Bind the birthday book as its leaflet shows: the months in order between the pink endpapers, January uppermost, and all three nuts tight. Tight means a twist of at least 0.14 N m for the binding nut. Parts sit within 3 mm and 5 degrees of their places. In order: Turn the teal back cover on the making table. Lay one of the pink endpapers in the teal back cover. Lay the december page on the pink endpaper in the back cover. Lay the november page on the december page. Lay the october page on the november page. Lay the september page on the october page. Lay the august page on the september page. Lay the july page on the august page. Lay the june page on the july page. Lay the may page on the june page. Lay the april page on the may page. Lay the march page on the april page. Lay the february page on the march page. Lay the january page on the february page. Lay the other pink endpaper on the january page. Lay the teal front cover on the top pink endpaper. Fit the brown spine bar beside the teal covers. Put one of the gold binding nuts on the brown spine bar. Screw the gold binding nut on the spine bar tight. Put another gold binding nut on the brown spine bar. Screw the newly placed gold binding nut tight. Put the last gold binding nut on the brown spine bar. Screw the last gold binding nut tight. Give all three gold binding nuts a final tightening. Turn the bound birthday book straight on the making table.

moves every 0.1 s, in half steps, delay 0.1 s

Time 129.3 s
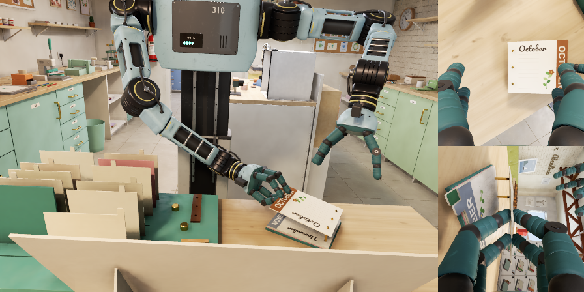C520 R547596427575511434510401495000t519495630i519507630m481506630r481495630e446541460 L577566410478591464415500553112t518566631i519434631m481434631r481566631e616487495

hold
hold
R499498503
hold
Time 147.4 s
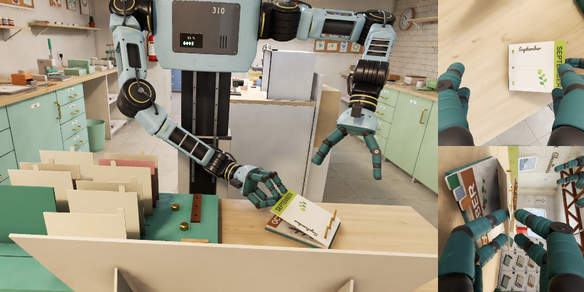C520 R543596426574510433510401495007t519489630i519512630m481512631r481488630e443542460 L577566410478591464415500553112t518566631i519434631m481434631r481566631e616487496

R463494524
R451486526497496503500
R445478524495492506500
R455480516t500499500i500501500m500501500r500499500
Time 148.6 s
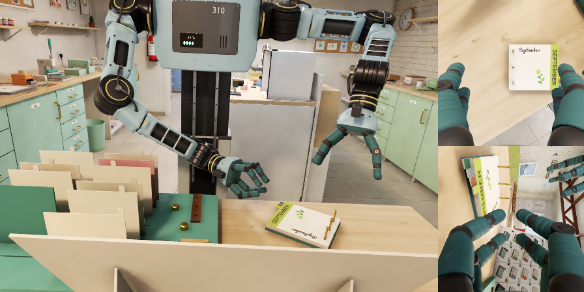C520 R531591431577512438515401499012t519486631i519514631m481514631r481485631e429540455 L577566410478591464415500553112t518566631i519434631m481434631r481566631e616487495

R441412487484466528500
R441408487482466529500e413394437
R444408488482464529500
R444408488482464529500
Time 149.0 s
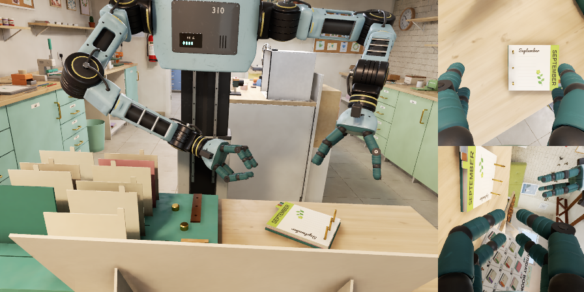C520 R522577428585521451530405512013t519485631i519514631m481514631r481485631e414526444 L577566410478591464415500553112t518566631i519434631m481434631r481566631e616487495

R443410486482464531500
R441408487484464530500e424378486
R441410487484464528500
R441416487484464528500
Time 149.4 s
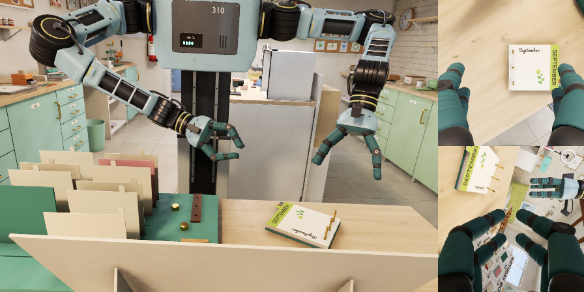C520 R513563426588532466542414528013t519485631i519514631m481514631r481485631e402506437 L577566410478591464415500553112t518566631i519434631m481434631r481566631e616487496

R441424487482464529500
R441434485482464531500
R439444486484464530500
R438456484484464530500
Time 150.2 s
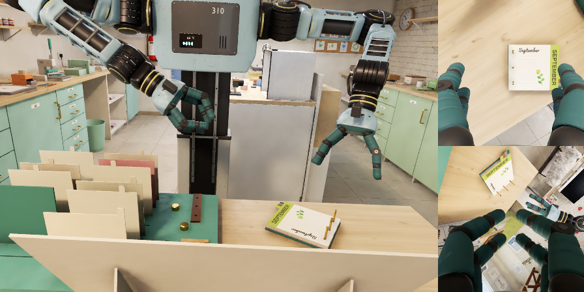C520 R493547421582557493549438561013t519485631i519514631m481514631r481485631e386476445 L577566410478591464415500553112t518566631i519434631m481434631r481566631e616487496

R435498478485466532500
R433500481485466532500
R435500485485464532500
R435498485482464531500
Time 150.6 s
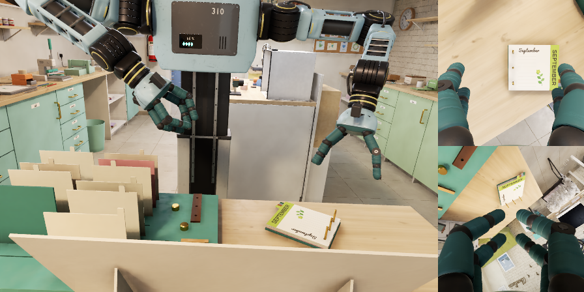C520 R483547418573568501546451574013t519485631i519514631m481514631r481485631e382474448 L577566410478591464415500553112t518566631i519434631m481434631r481566631e616488496

R436500484482464531500
R436500484482466531500
R436502484483466533500e502488499
R436500482483466533500
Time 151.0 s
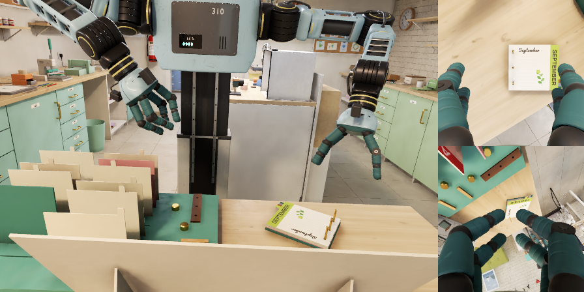C520 R471547415558581507535468588013t519485631i519514631m481514631r481485631e381471450 L577566410478591464415500553112t518566631i519434631m481434631r481566631e616488496

R436500482483464533500
R436506484483464533500e502500499
R438514488485464532500
R438528490484468530500
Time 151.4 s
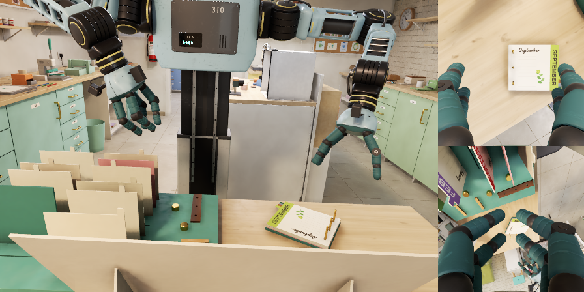C520 R462547412543590508523480595013t519485631i519514631m481514631r481485631e381470450 L577566410478591464415500553112t518566631i519434631m481434631r481566631e616487496

R441540491486470528500e502514493
R445550492487472525500e500524492
R452554494488476523500
R461550495489480518500
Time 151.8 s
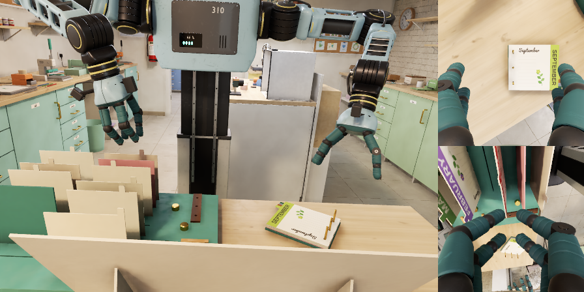C520 R451554410526596507506491599013t519485631i519514631m481514631r481485631e381472450 L577566410478591464415500553112t518566631i519434631m481434631r481566631e616487496

R470540497492486515500e501518496
R481524500495492510500
R490512501497496505500
hold
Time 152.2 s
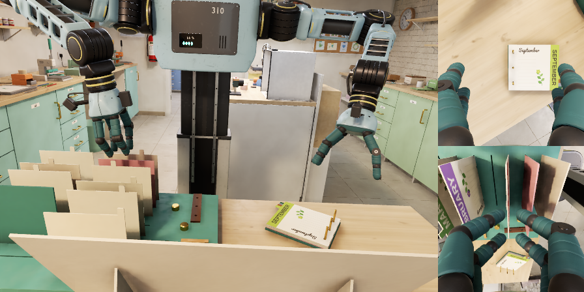C520 R446561409518598504499496600013t519485631i519514631m481514631r481485631e381475449 L577566410478591464415500553112t518566631i519434631m481434631r481566631e616487496

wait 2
R498504501
R498510501
R498518501
R498524501
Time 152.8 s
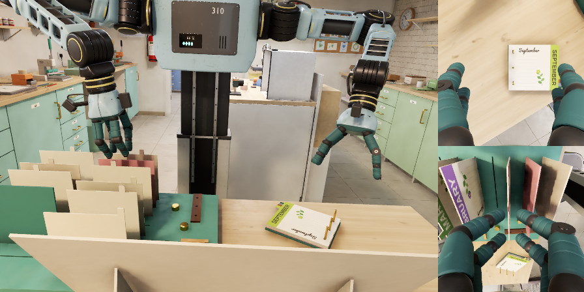C520 R446562409517598504498496600013t519485631i519514631m481514631r481485631e381476449 L577566410478591464415500553112t518566631i519434631m481434631r481566631e616487496

R499532503
R499536503
R499534503
R499530503e506522492
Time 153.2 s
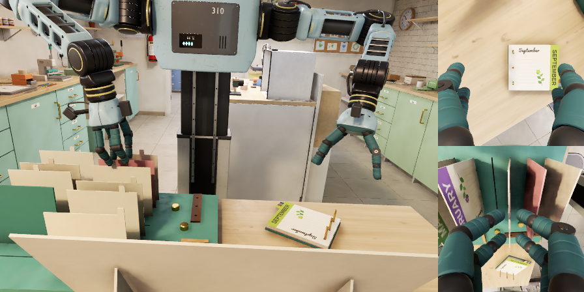C520 R446567409517598504498496600013t519485631i519514631m481514631r481485631e382478448 L577566410478591464415500553112t518566631i519434631m481434631r481566631e616487496

R499524503
R499520503e499522498
hold
hold
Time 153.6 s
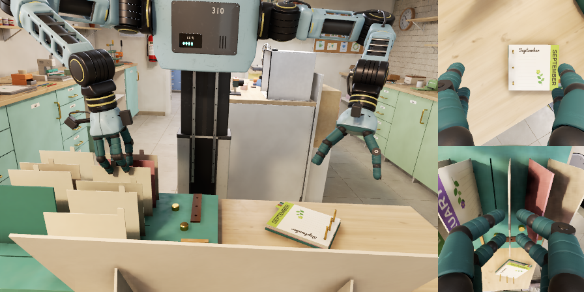C520 R446571409517598505498496600013t519485631i519514631m481514631r481485631e383481447 L577566410478591464415500553112t518566631i519434631m481434631r481566631e616487496

hold
hold
Rt500505500i500496500m500496500r500506499
Rr500506499
Rt500505500r500505500
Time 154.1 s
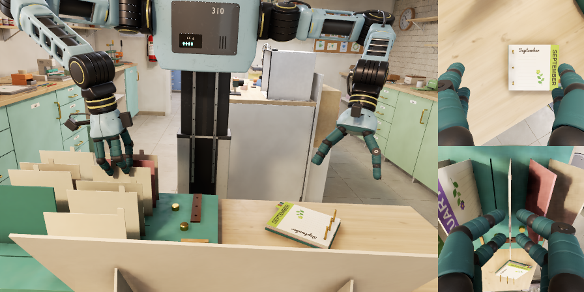C520 R446572409517598504498496600011t519486631i519514631m481513631r481486631e382482447 L577566410478591464415500553112t518566631i519434631m481434631r481566631e616487496

Rt500505500i500496500m500496500r500504500
Rt500505500m500496500r500504500
Rt500505500i500496500m500496500r500504500
Rt500501500i500501500m500500501r500502500
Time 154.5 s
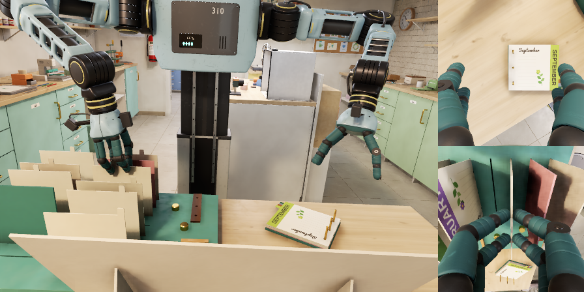C520 R446572409517598504498496600000t519493631i519509631m481509631r481492631e382482447 L577566410478591464415500553112t518566631i519434631m481434631r481566631e616487496

Rt500508496i500487494m500487494r500512494
Rt500516490i500475485m500474484r500524485
Rt500522486i500467477m500467476r500531477
hold
Rt500520487i500469478
Ri500469479r500530479
R499488503
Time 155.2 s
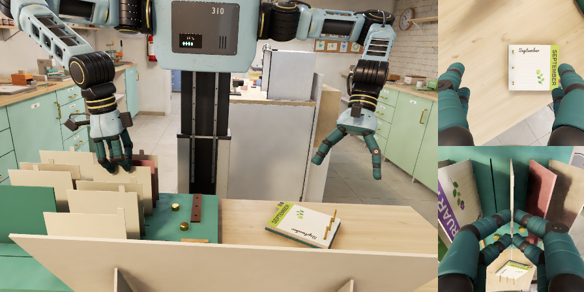C520 R446572409517598504498496600000t519496630i519507630m481507630r481495630e382482447 L577566410478591464415500553112t518566631i519434631m481434631r481566631e616487496

R498466501
R498440501
R498414501
R498392501
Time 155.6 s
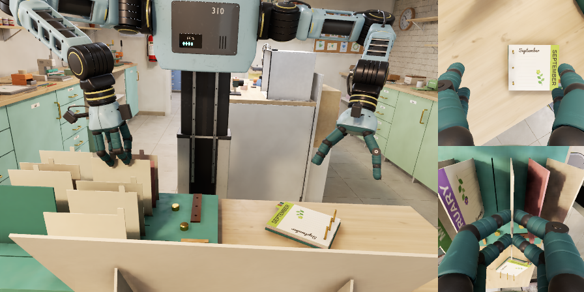C520 R446566408517598504498496600000t519496630i519507630m481507630r481495630e381480448 L577566410478591464415500553112t518566631i519434631m481434631r481566631e616487496

R498374501
R497362499
R497356499
R502358499501502497500e499452517
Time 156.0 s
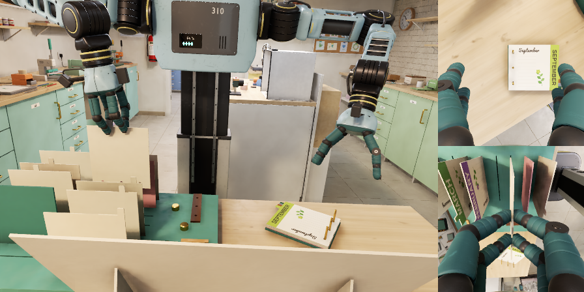C520 R445545408518598503498497600000t519496630i519507630m481507630r481495630e378474452 L577566410478591464415500553112t518566631i519434631m481434631r481566631e616487496

R510362499505506494500
R523392501509514489500
R538438507513522481500
R548478512517530474500
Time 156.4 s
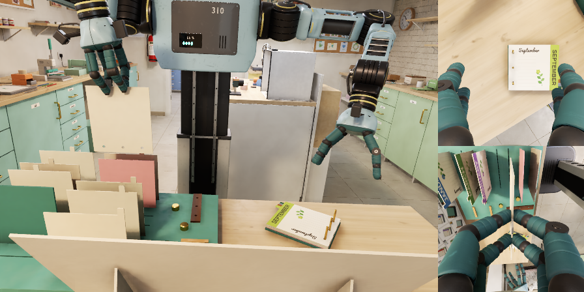C520 R447526408520598504502495600000t519496629i519507630m481507630r481495630e378467455 L577566410478591464415500553112t518566631i519434631m481434631r481566631e616487496

R553500517518534469500
R554508519517536467500t500519488i500469478
R554508519517538467500
R553508517517538467500
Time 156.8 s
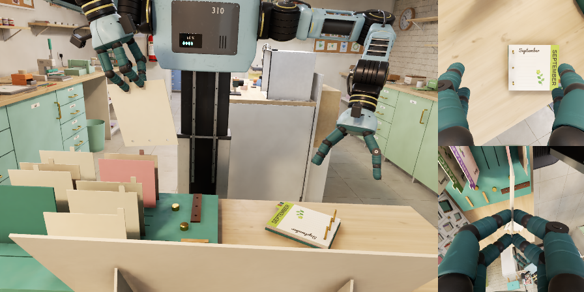C520 R456524410536593508518484597000t519496629i519507630m481507630r481495630e378468455 L577566410478591464415500553112t518566631i519434631m481434631r481566631e616487496

R553508517519538467500
R553510517518536465500
R552510517518536465500
R554510519517536467500
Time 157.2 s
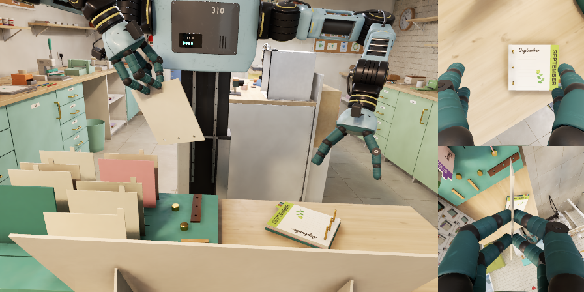C520 R465525413554584508534470589000t519496629i519507630m481507630r481495630e376472455 L577566410478591464415500553112t518566631i519434631m481434631r481566631e616487496

R554510519517538467500
R556510518517538467500
R556512518517538467500e496514501
R555512521517536467500
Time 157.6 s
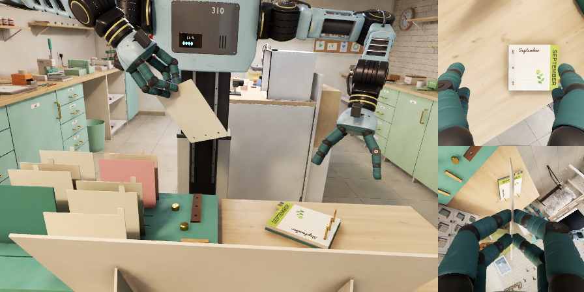C520 R476527416571571502545453575000t519496629i519507630m481507630r481495630e375476456 L577566410478591464415500553112t518566631i519434631m481434631r481566631e616487496

R555514521517536467500
R555518521519538467500t500518489
R557522520517538467500
R559530521517538467500
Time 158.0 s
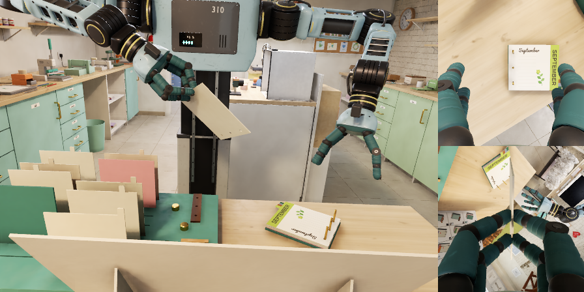C520 R486530418581558492550437560000t519496629i519507630m481507630r481495630e375477456 L577566410478591464415500553112t518566631i519434631m481434631r481566631e616487495

R565538526518536465500e568442441
R565548528518536465500e595438422
R564564524517536467500
R563580522516538470500e589556422
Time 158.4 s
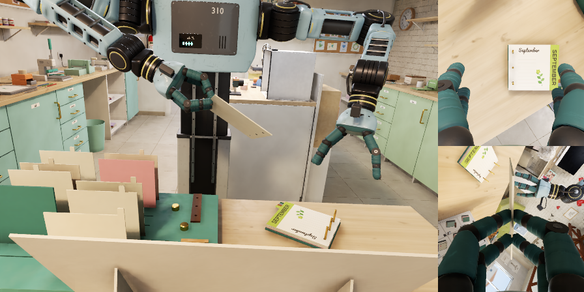C520 R498536422589542481546422542000t519496629i519507630m481507630r481495630e384471447 L577566410478591464415500553112t518566631i519434631m481434631r481566631e616487496

R566594523516538470500e568628437 Le500502500
R568600529518538469500e551680463
R570606529518538469500e555698487
R573608532518540469500
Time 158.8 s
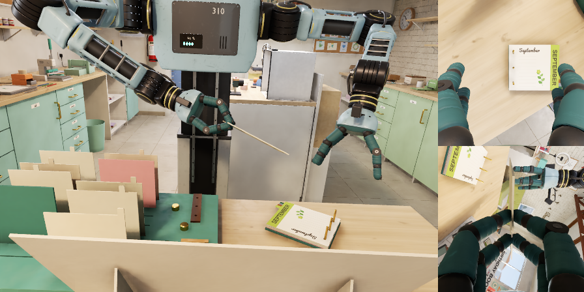C520 R509550425589530466539411524000t519496629i519507630m481507630r481495630e397485436 L577566410478591464415500553112t518566631i519434631m481434631r481566631e616487496

R575608533518540469500
R580606534518538469500e597662537
R580604529518538469500
R584598520516536470500
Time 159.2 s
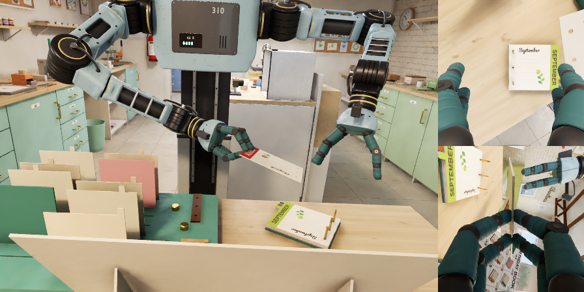C520 R522568428584519449526404508000t519496629i519507630m481507630r481495630e410516438 L577566410478591464415500553112t518566631i519434631m481434631r481566631e616487496

R590588506514532472500e620602563
R589570489511524480500
R584548474508516487500
R566536471506510492500t500518490m500468476r500530478
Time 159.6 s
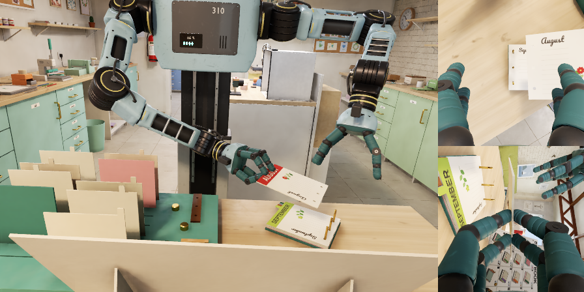C520 R535581429577512438513401498000t519496629i519507630m481507630r481495630e429534448 L577566410478591464415500553112t518566631i519434631m481434631r481566631e616487496

R543534476
R522534489
R507528496
R501520502
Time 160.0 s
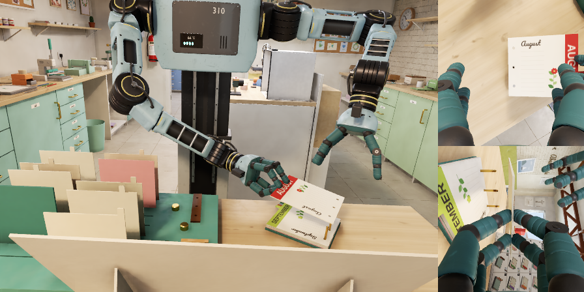C520 R545587424575510435509401495000t519496630i519507630m481506630r481495630e440538453 L577566410478591464415500553112t518566631i519434631m481434631r481566631e616487496

hold
hold
hold
hold
hold
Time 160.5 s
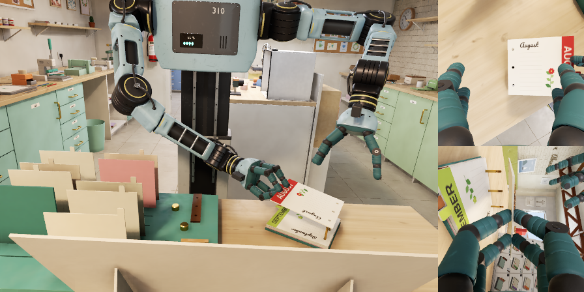C520 R545590424575511435510401495000t519496630i519507630m481506630r481495630e441539455 L577566410478591464415500553112t518566631i519434631m481434631r481566631e616487496

R499502503501502502500
R499506504499502504500
R499510504
R497512505
hold
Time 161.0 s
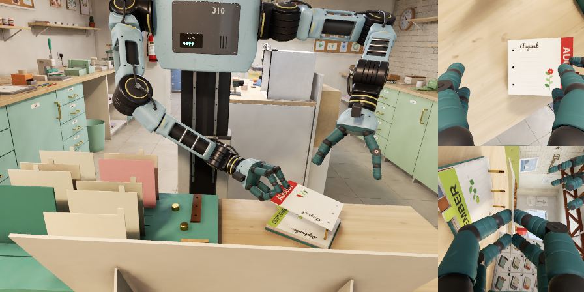C520 R545591424574512434512401495000t519496630i519507630m481506630r481495630e442539455 L577566410478591464415500553112t518566631i519434631m481434631r481566631e616487496

R497504503
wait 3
R499500503
R498502501
R498504501
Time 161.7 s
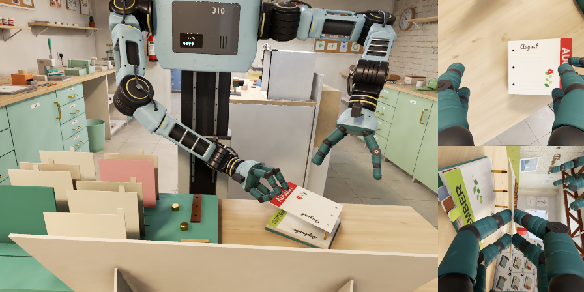C520 R545592425574512434512401495000t519496630i519507630m481506630r481495630e442539456 L577566410478591464415500553112t518566631i519434631m481434631r481566631e616487496

R496506501t500517490i500468477
R497508503
R497510503
R499510503
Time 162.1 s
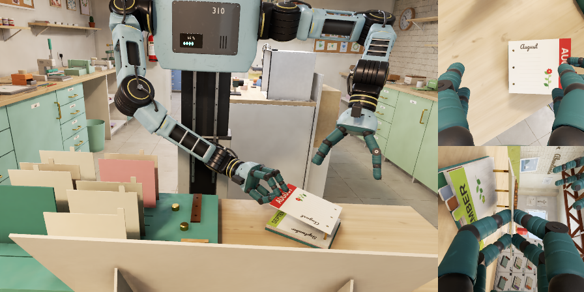C520 R545593425574512434512401495000t519496630i519507630m481506630r481495630e443540456 L577566410478591464415500553112t518566631i519434631m481434631r481566631e616487496

R499512503
R499510503
hold
R498504501
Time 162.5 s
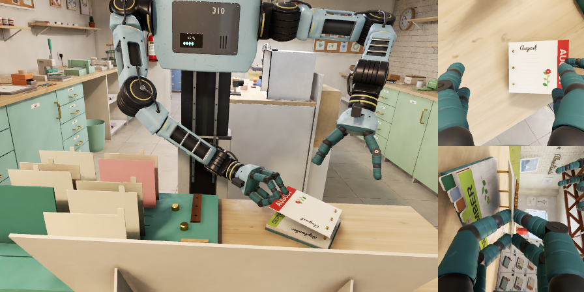C520 R545595425574512434512401495000t519496630i519507630m481506630r481495630e444540458 L577566410478591464415500553112t518566631i519434631m481434631r481566631e616487496

hold
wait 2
Rt500513494i500475485m500474483r500524485
Rt500504498i500491496m500491495r500509496
Rt500499500i500501500m500501500r500499500
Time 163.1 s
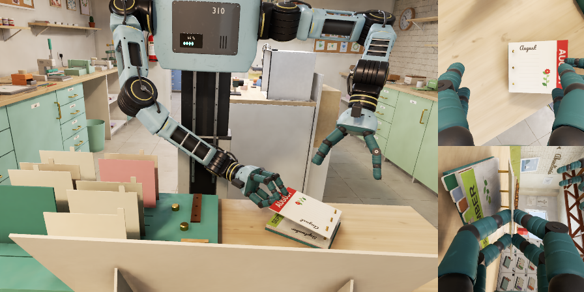C520 R545596425574512434512401495000t519496630i519507630m481506630r481495630e444540458 L577566410478591464415500553112t518566631i519434631m481434631r481566631e616487496

Rt500497500i500503500m500503500r500497500
Rt500496500i500505500m500504500r500495500
Rt500493500i500506500m500505500r500493500
hold
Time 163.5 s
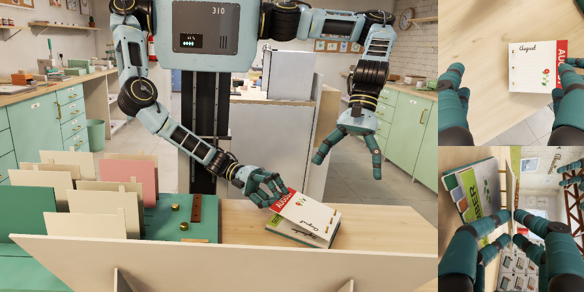C520 R545596425574512434512401495002t519492630i519510630m481510630r481492630e444540458 L577566410478591464415500553112t518566631i519434631m481434631r481566631e616487496

Rt500496501i500502501
hold
R493498504r500499501e501496496
R488496508
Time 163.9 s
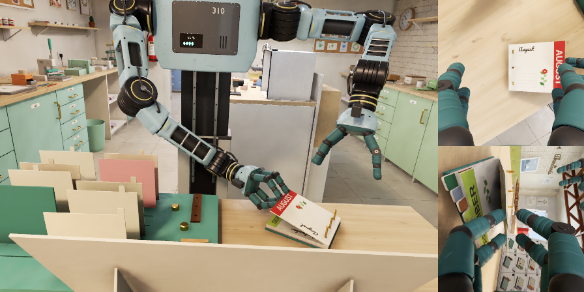C520 R545596425574512434512401495012t519486631i519515631m481514631r481486630e444540458 L577566410478591464415500553112t518566631i519434631m481434631r481566631e616487496

R481496512
R476498516
R469498520
R463494524
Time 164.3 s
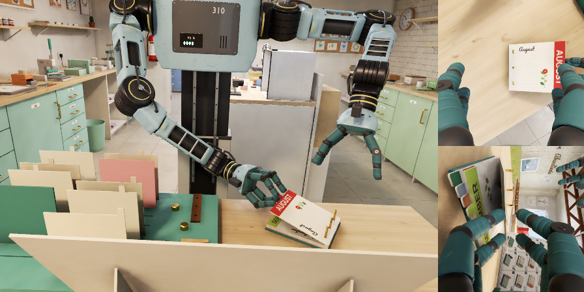C520 R543596426574513434512401495012t519486631i519514631m481514631r481486631e442540457 L577566410478591464415500553112t518566631i519434631m481434631r481566631e616487495

R453484525499496503500
R448476520495494506500
R456480514495494506500
R475486508
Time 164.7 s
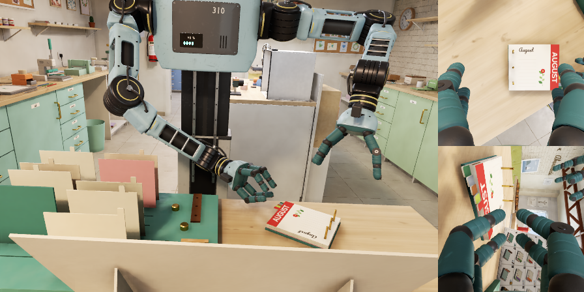C520 R535594430575514435514401495012t519486631i519514631m481514631r481486631e434540455 L577566410478591464415500553112t518566631i519434631m481434631r481566631e616487495

hold
hold
hold
hold
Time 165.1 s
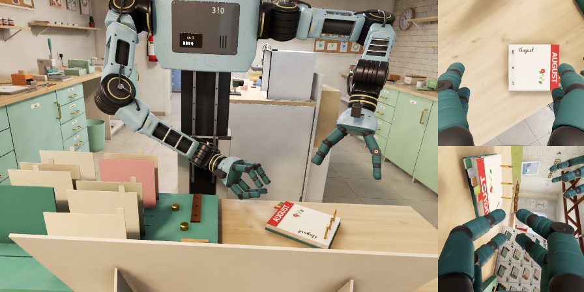C520 R533592430576514436515401497012t519486631i519514631m481514631r481486631e431539453 L577566410478591464415500553112t518566631i519434631m481434631r481566631e616487496

R480472496496488508500e473470467
R461446489491478518500
R446424481487470525500
R439416479484466528500
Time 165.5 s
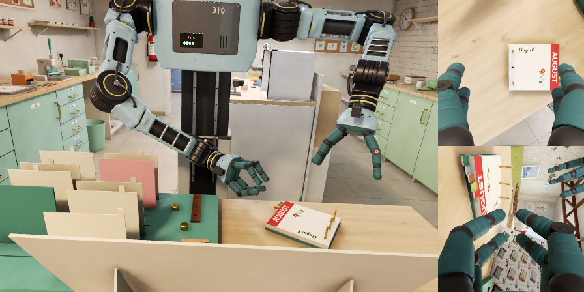C520 R530589430578516440519402499012t519486631i519514631m481514631r481486631e427535449 L577566410478591464415500553112t518566631i519434631m481434631r481566631e616487495

R440412483484464528500e406400448
R441408485482464529500
R443406486482464529500
R443404484482464529500
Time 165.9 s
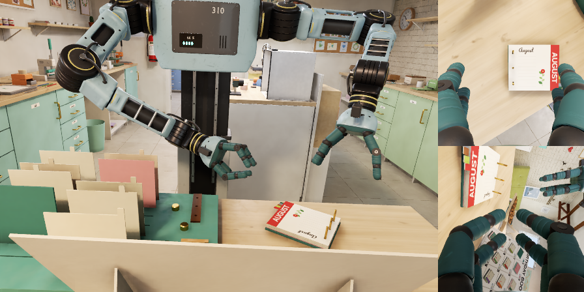C520 R521576427585525454534407513012t519486631i519514631m481514631r481486631e412519440 L577566410478591464415500553112t518566631i519434631m481434631r481566631e616487496

R443406484484464528500
R440410483484464528500e440366496
R436418484484464528500
R431428482484464528500
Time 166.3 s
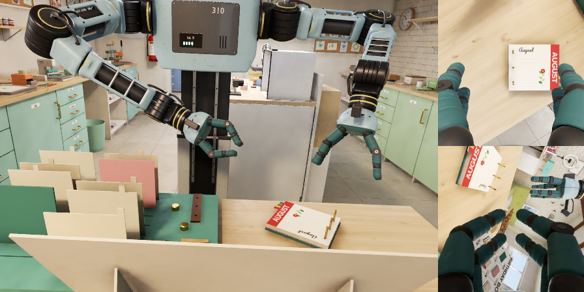C520 R511561424588535468545415529012t519486631i519514631m481514631r481486631e400498436 L577566410478591464415500553112t518566631i519434631m481434631r481566631e616487496

R424438480484464528500
R418446478484464528500
R409458478484464530500
R401468477484464530500e423494570
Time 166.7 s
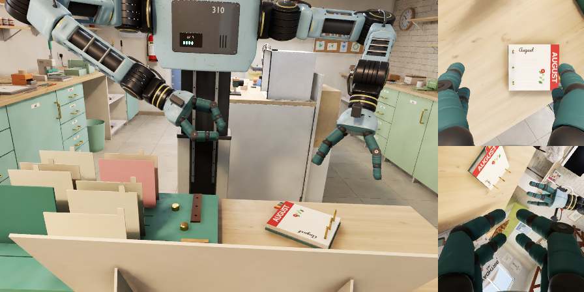C520 R500550421586547482549427547012t519486631i519514631m481514631r481486631e389482441 L577566410478591464415500553112t518566631i519434631m481434631r481566631e616487496

R392476475482464531500
R385484475482464531500
R381492474484464530500
R378498473484464530500
